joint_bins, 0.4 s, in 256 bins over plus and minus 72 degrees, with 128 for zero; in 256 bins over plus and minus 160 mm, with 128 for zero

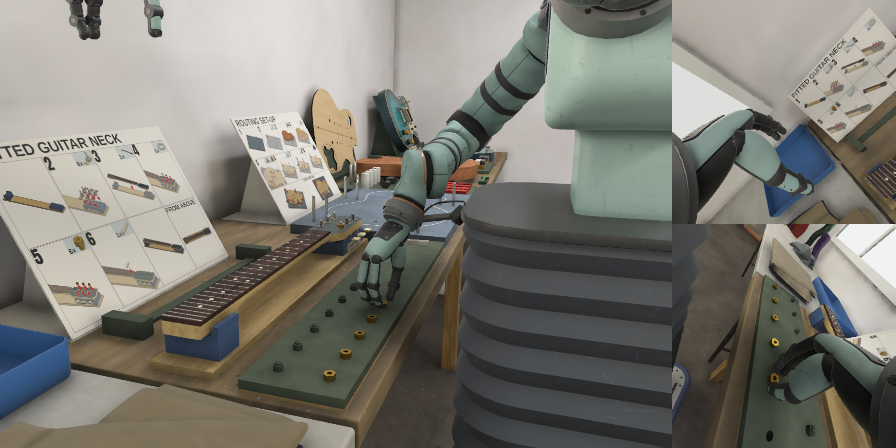R joints 37 38 -79 118 37 -61 52, 279 -12 18, 0 0 -100, 51 86 0, 18, tips 13 24 104, 20 54 105, 5 55 105. L joints 77 75 -53 110 101 -95 82, 501 255 389, 0 0 -100, -100 0 0, 70, tips 12 2 105, 18 -80 105, 3 -81 105. Torso joints 385. Base. Camera 77 774 329, 32 -92 -24, -94 -33 0

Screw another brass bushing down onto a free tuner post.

127 128 128 127 127 130 127 64 128 128 128 128 128 128 128 128 128 128 128 128 128 128 128 128 221 128 128 128 128 128 128 128 128 128 128 128 128 128
